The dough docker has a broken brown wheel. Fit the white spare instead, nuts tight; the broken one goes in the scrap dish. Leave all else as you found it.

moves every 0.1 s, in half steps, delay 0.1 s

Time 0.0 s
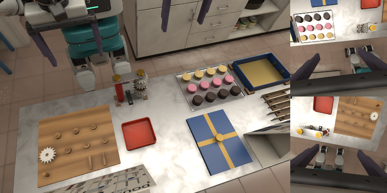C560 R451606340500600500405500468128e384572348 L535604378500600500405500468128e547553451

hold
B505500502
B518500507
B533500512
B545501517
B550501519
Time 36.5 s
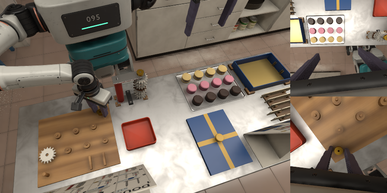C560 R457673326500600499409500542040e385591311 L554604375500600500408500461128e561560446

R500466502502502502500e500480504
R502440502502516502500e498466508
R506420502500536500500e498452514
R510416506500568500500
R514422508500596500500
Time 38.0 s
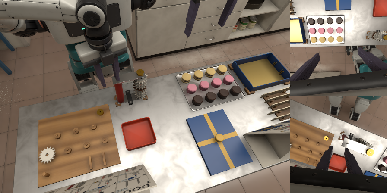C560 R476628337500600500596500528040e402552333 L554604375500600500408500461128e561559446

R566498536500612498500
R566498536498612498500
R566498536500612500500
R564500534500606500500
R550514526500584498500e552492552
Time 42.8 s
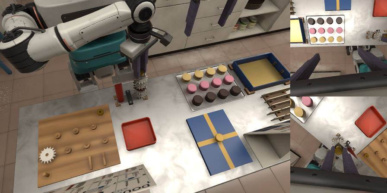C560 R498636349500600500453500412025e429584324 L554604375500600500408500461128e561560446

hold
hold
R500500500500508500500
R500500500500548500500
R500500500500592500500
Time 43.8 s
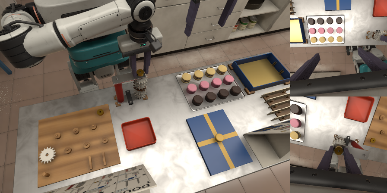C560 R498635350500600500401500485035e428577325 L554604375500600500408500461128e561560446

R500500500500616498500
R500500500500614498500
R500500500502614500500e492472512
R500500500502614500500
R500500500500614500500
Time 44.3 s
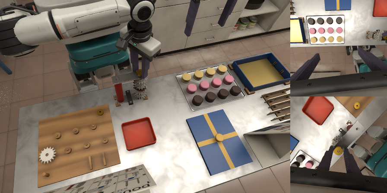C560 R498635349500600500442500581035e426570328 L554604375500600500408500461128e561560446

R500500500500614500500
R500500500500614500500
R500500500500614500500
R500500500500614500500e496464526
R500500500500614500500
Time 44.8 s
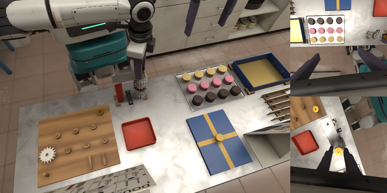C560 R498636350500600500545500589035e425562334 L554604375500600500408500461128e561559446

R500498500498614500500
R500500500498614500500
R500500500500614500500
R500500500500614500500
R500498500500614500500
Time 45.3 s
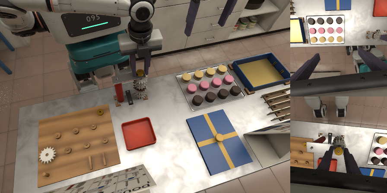C560 R498635350500600500600500501035e425554342 L554604375500600500408500461128e561559446

R500498502500614500500
R500498500500606500483e504472542
R500500500500566500500
hold
R500502500500502500500
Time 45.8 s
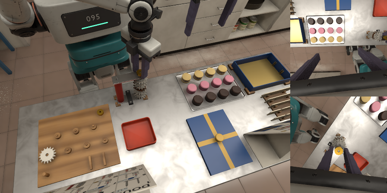C560 R498635350499600500568500426035e426549350 L554604375500600500408500461128e561559446

hold
hold
hold
hold
R498502500500452500500
R498502500500402498500
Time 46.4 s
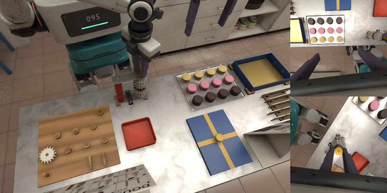C560 R498635350500600500578500437027e426550348 L554604375500600500408500461128e561559446

R500502500500386498500
R500502500500386500500
R500500500500386500500
R500500500500384500500
R500500500502384500500
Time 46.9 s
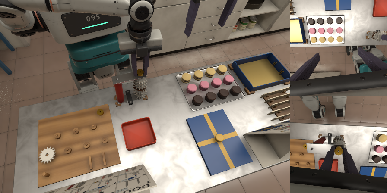C560 R498635350500600499592500540027e425558337 L554604375500600500408500461128e561559446

R500500500502386500500e500530474
R500500500500386500500
R500500500500386500500
R500500500500386500500
R500500500500386500500
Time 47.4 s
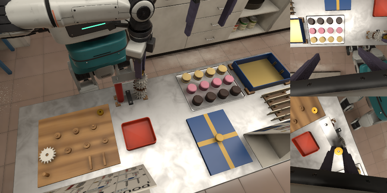C560 R498635350500600500507500600027e425566331 L554604375500600500408500461128e561560446

R500500500500386500500
R500500500500386500500e504524486
R500500500500386500500
R500500502500384500500
R500500502500384500500
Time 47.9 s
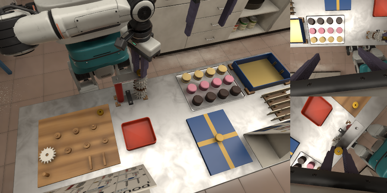C560 R498635350500600500415500553027e427574327 L554604375500600500408500461128e561560446

R500500500500386500500
R500500500500386502500
R500500500500386502500e506518496
R500500500500386500500
R500500500500386500500
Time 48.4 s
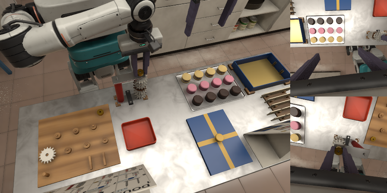C560 R498635349500600500414500449027e429580324 L554604375500600500408500461128e561560446

R498500500500384500500
R498500500500392500514
R498500500500434502508
R498500500500478502500
hold
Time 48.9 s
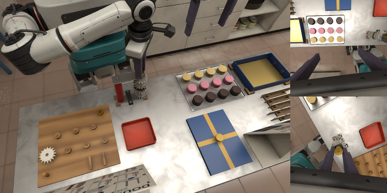C560 R498635350500600500470500404027e430584324 L554604375500600500408500461128e561560446

R498500500500500500500
hold
R502500500500508500500
R502500500500550500500
R500500500500592500500
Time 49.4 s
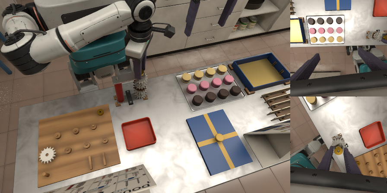C560 R498635350500600500456500410035e430584324 L554604375500600500408500461128e561560446

R500500500500610500500e492478504
R500500500500614500500
R500500500500616500500
R500500500500614500500
R500500500500614500500e492474508
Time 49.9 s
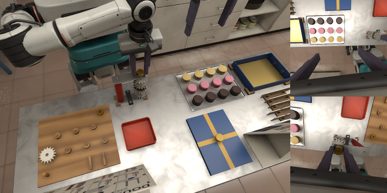C560 R498635350500600500400500496035e428578325 L554604375500600500408500461128e561560446

R500500500500614500500
R500500500500614498500
R500500500500614498500
R500500500500614500500
R500500502500614500500e494470516
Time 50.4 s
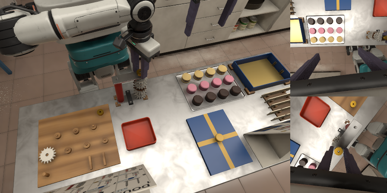C560 R498635350500600500450500587035e427571328 L554604375500600500408500461128e561559446

R500500500500614500500
R500500500500614500500
R500500500500614500500
R500500500500616498500e494466524
R500500500500616498500
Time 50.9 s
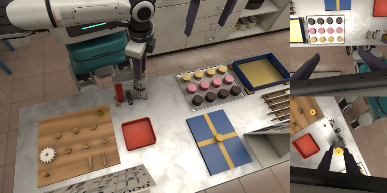C560 R498635350500600500554500584035e425563333 L554604375500600500408500461128e561560446

R500500500500614500500
R500500500500614500500
R500500500500614500500
R500500500500614500500
R500500500500614500500e504468540
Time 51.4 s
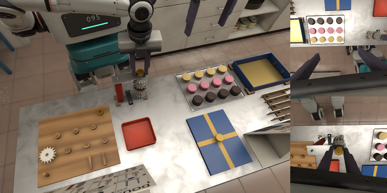C560 R498635350500600500600500490035e425555341 L554604375500600500408500461128e561560446

R500498500500614500500
R500498500500606500484
R500500498500566500500
hold
hold
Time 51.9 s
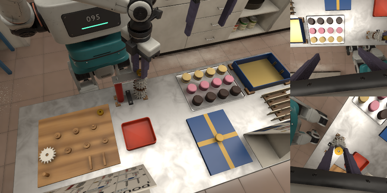C560 R498635350500600500568500426027e425549349 L554604375500600500408500461128e561560446

hold
hold
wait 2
R500500500502452500500
R500500502502404500500
R500500502502386500500
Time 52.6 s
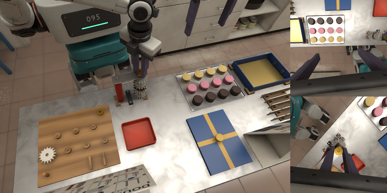C560 R498635350500600500589500455027e425552345 L554604375500600500408500461128e561560446

R500500502500386502500
R500500500500386502500
R500500500502386500500e500528470
R498500500502386500500
R498500500500386500500
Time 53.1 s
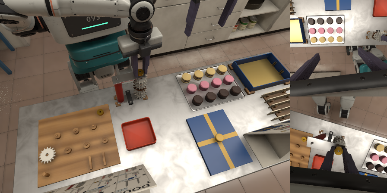C560 R498635350500600500581500559027e425560336 L554604375500600500408500461128e561560446

R498500500500386500500
R498500500500386500500
R498500500500386500500
R498500500500386500500
R498500500500386502500e506524486
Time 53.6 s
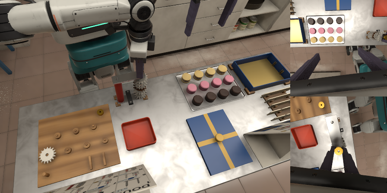C560 R498635350500600500486500599027e426569329 L554604375500600500408500461128e561560446

R498500500500386502500
R498500500500386500500
R498500500500386500500
R500500500500384500500
R500500500500384500500
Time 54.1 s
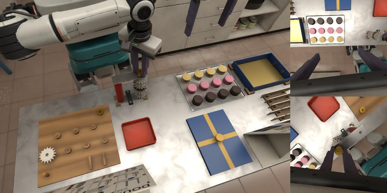C560 R498635350500600500406500533027e427576325 L554604375500600500408500461128e561559446

R500500500498386500500e506516496
R500500500498386500500
R500500500500386500500
R500500500500386500500
R500500500500386500500
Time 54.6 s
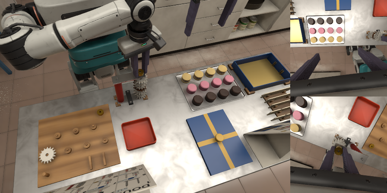C560 R498635350500600500427500432027e429582324 L554604375500600500408500461128e561560446

R500500500500394500514
R500500500500434500508
R500500500500476500500
hold
hold
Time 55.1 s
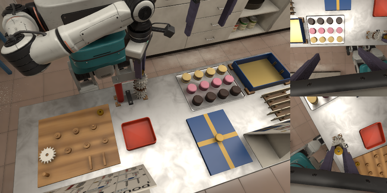C560 R498635350500600500471500404041e430585323 L554604375500600500408500461128e561560446

hold
R500500500500508500500
R500500500500548500500
R500500500500592500500
R500500500500612500500e494474506
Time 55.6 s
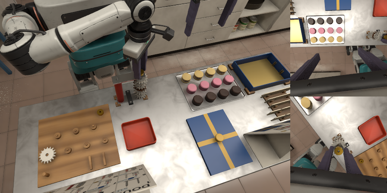C560 R498635350500600500439500421035e429583324 L554604375500600500408500461128e561560446

R500500500500614500500
R500498500500614500500
R500500500500614500500
R500500500500614498500
R500500500500614498500
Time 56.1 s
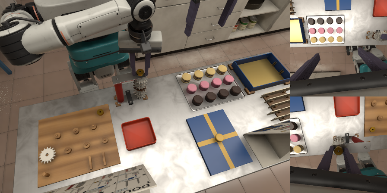C560 R498635350500600499402500518035e428577325 L554604375500600500408500461128e561559446

R500500500502616500500e494472512
R500500502502616500500
R500498502500614500500
R500500500500614500500
R500500498500614500500
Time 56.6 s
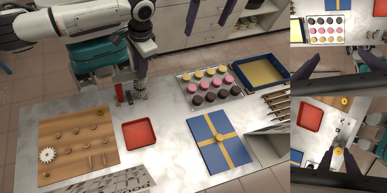C560 R498635350500600500471500596035e426570329 L554604375500600500408500461128e561560446

R500500500500614500500
R500500502500614498500e494466522
R500500500500614500500
R500498500500614500500
R500498500500614500500
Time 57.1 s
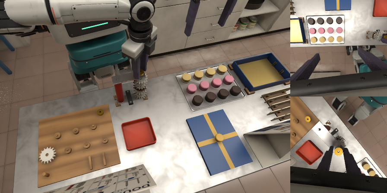C560 R498635350500600500571500570035e425561334 L554604375500600500408500461128e561560446

R500500500500614500500
R500500500500614500500
R500500500500614500500
R500500500500614500500e502466538
R500500500500614500500
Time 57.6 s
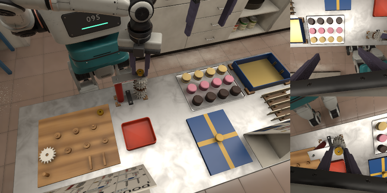C560 R498635350500600501595500469035e425553343 L554604375500600500408500461128e561560446

R500498500500606500483
R500498500500566500500
R500500500
hold
hold
